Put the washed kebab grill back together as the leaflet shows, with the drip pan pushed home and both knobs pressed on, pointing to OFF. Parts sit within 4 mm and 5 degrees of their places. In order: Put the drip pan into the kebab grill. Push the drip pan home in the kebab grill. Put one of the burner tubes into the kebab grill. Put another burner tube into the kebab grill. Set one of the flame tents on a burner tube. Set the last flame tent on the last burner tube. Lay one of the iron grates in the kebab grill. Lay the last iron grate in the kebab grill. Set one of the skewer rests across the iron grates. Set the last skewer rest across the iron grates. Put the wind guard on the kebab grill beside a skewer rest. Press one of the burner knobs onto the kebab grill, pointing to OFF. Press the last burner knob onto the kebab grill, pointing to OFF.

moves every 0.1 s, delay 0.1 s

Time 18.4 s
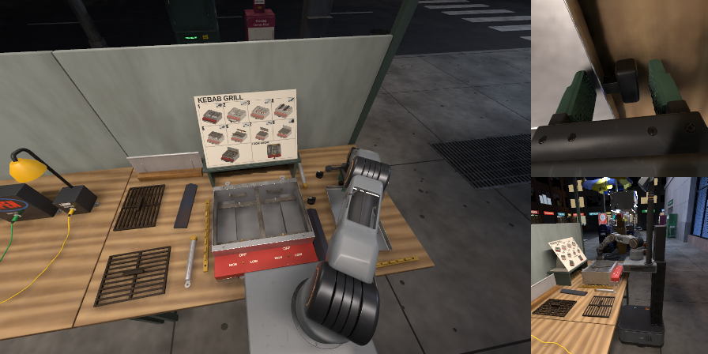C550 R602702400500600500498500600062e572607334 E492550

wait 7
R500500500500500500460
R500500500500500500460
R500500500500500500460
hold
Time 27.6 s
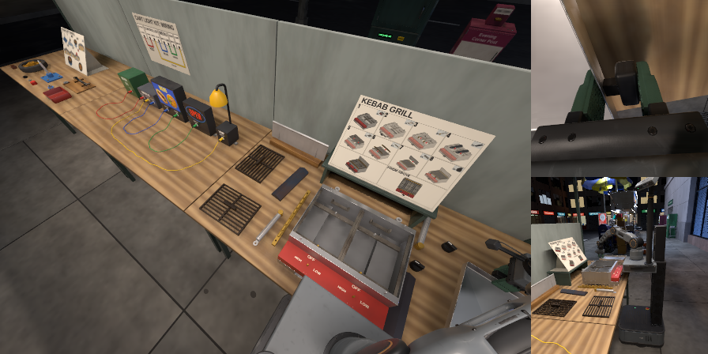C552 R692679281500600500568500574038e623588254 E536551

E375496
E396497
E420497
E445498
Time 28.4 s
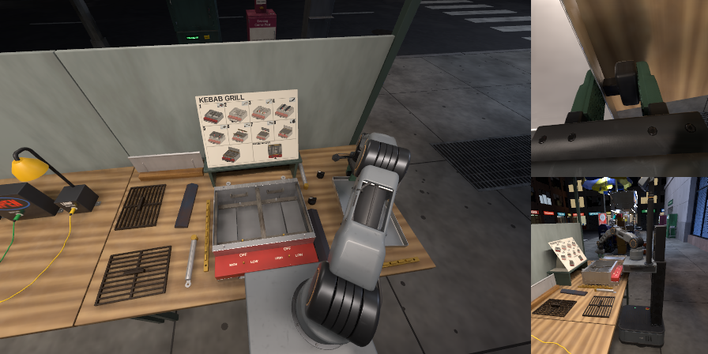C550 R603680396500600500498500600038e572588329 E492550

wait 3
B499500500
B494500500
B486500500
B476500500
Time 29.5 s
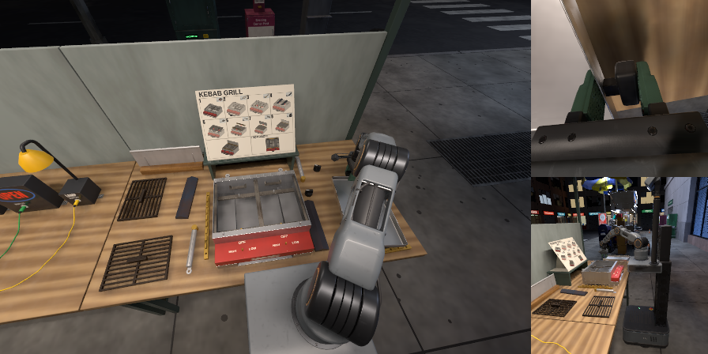C550 R603680396500600500498500600038e571589328 E492550

B439500501
B435500501
B432500500
B429500500
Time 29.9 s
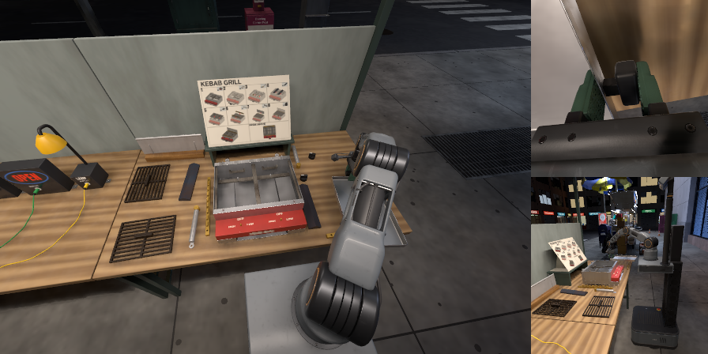C550 R603680396500600500498500600038e571589329 E492550

B429500500
B430500501
B432500500
B435500500
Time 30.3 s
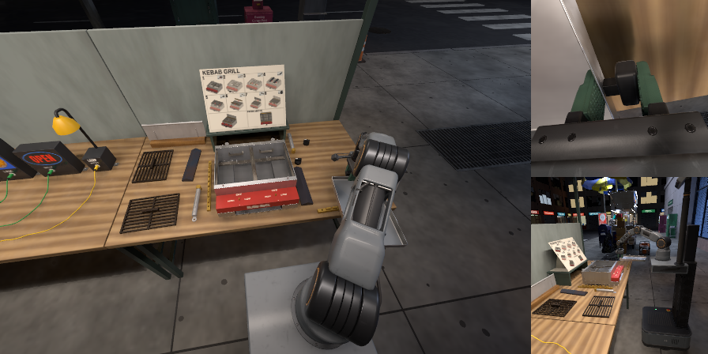C550 R603680396500600500498500600038e571588329 E492550

B440500500
B445500501
B451500500
B458500500
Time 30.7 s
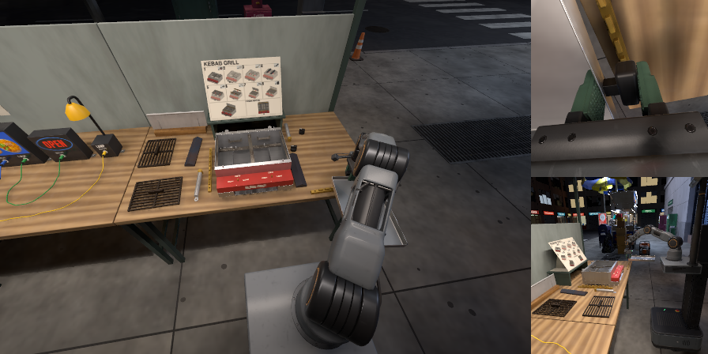C550 R603680396500600500498500600038e572588326 E492550

B466500500
B475500500
B485500500
B494500500
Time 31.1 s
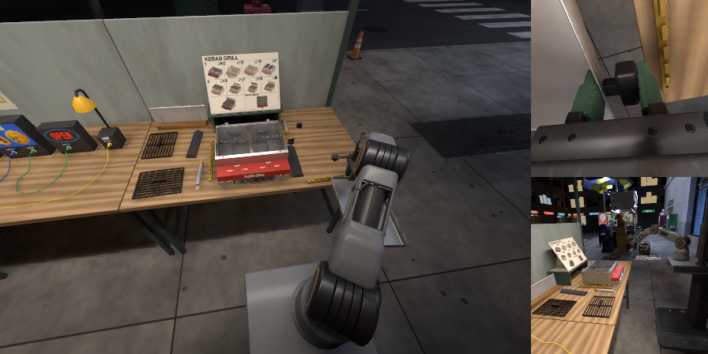C550 R603680396500600500498500600038e572588328 E492550

hold
hold
hold
hold
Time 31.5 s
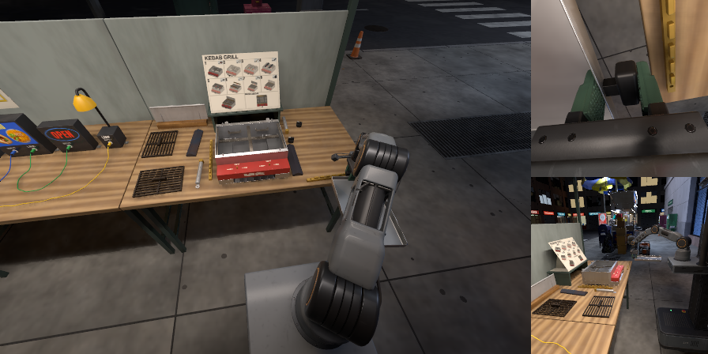C550 R603680396500600500498500600038e571589329 E492550

hold
R498499498498498500500
R497498495498496500500
R494498490498493500500
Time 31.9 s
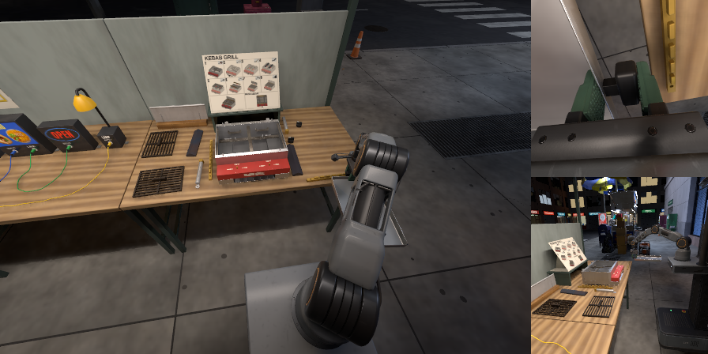C550 R603680396500600500497500600038e571588329 E492550

R491498485498490500500
R487499481498487500500
R485499480497485500500
R485499480497485500500
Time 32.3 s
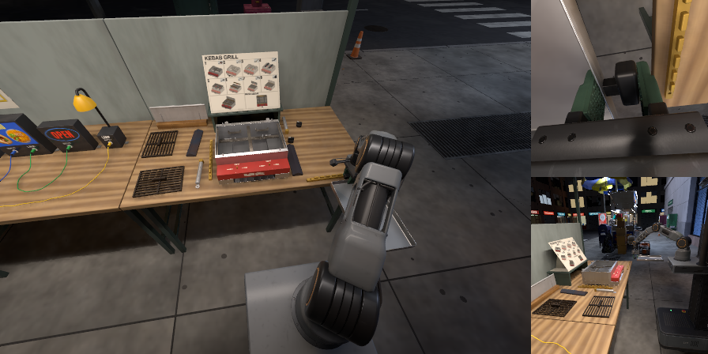C550 R599680390500600501482499598038e570582326 E492550

R485498480497485500500
R484498479497485500500
R484498479498484500500
R485498479498484500500
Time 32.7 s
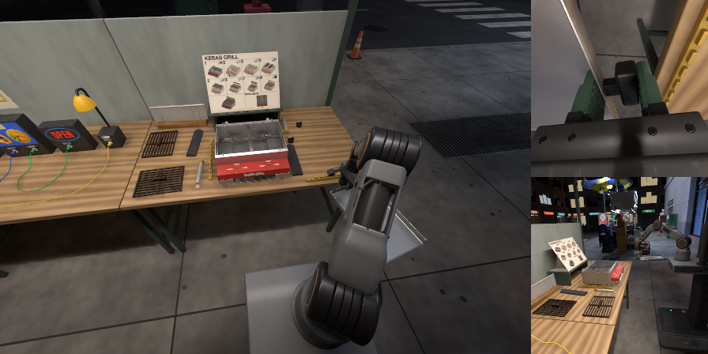C550 R593680382500600500459500591038e567575323 E492550

R486498479498485499500
R485499480497485499500
R485500480497485499500
R485500481498484499500
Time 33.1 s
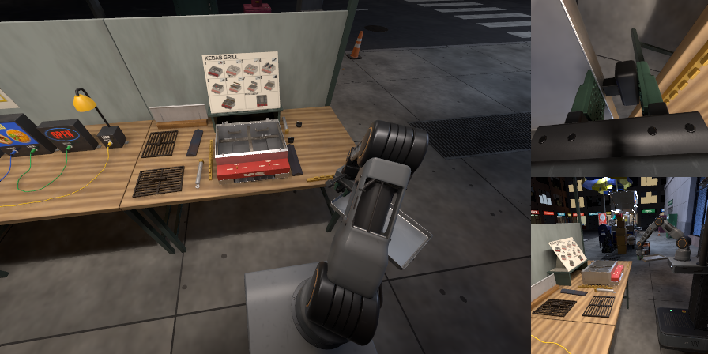C550 R586680374499600500438499579038e564568319 E492550

R485500480498485499500
R485500480498485499500
R484499481499485499500
R483499481499485498500
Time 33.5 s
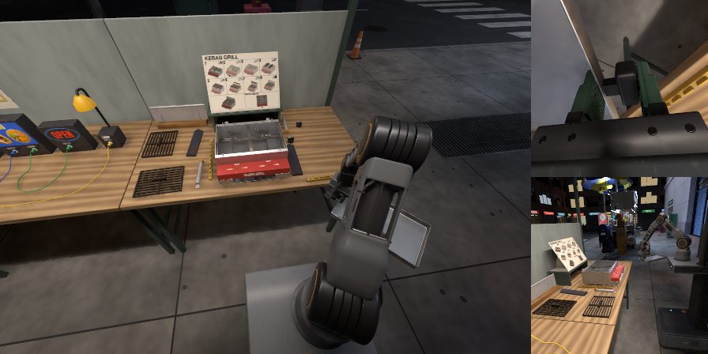C550 R580680365499600500421500562038e561564316 E492550

R482500481498485498500
R482501482498484498500
R482501482499484499500
R481500482499485499500
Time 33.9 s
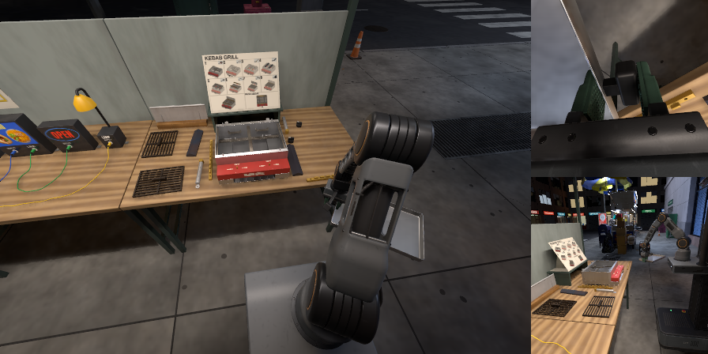C550 R572681357500600499409500541038e557560313 E492550

R480500482499485498500
R480501483499484498500
R479501483499485499500
R477502483499485499500
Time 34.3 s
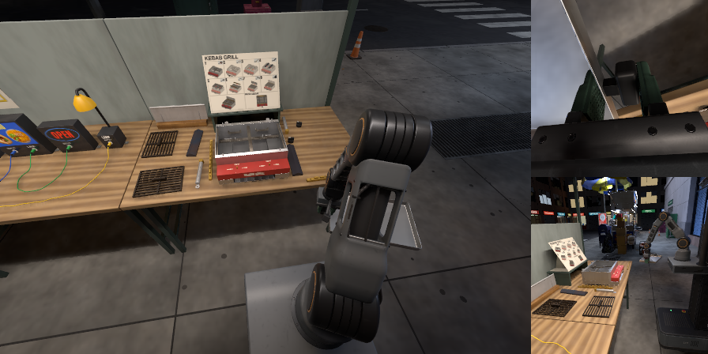C550 R563681350500600500402500517038e553557311 E492550

R476502484499484498500
R475503484499484498500
R474503484500485499500
R473503484500485499500
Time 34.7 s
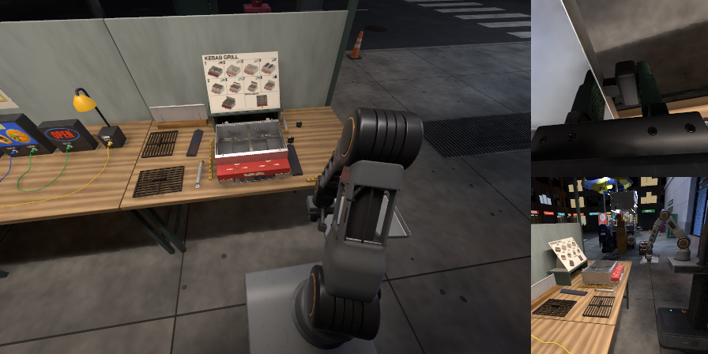C550 R553683343500600499400500493038e548555310 E492550

R473504485500485498500
R473505487500484498500
R473505487500484499500
R473504486500485499500
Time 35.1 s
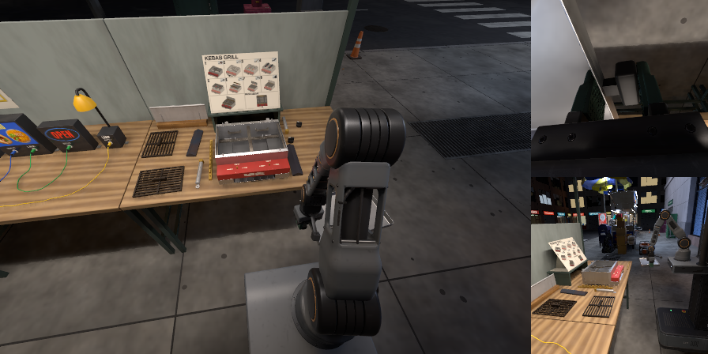C550 R541685337500600499405500470038e541555310 E492550

R474504485500485499500
R475505484500484499500
R476506486501485499500
R477506487501485499500
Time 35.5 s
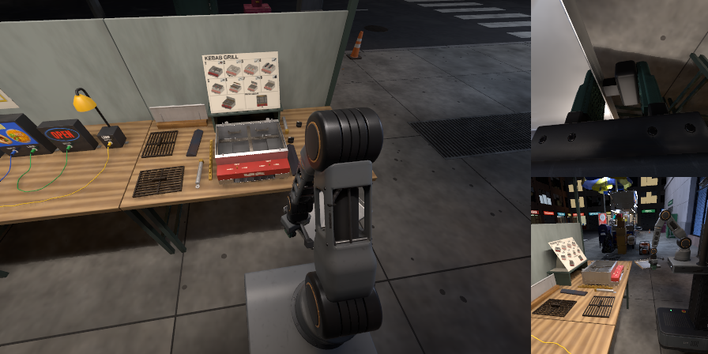C550 R529688330500600498415499448038e533556310 E492550

R479505488500484499500
R480504489501484499500
R481504490501485500500
R482504490501485500500
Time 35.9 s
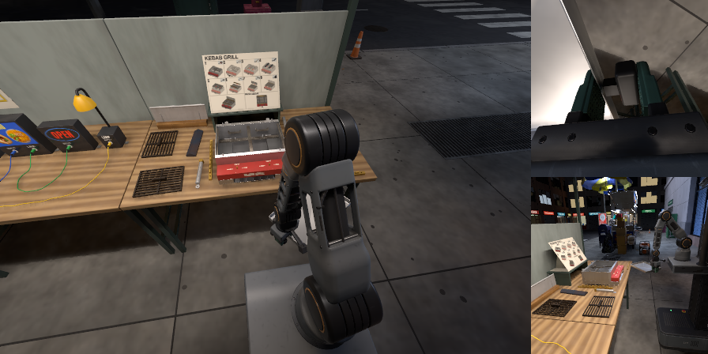C550 R520691324501600498430499429038e525557310 E492550

R484504491501484499500
R485504490501484499500
R485503491501485500500
R486502492500485500500
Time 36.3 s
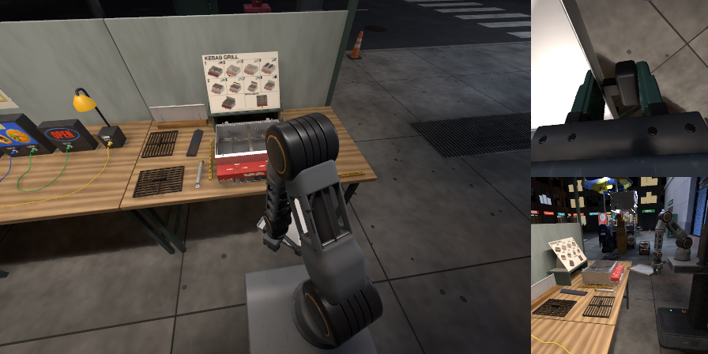C550 R512693320501600498449499414038e517559310 E492550

R487501493501484500500
R488502495501484501500
R488502496501485501500
R488500499501485501500
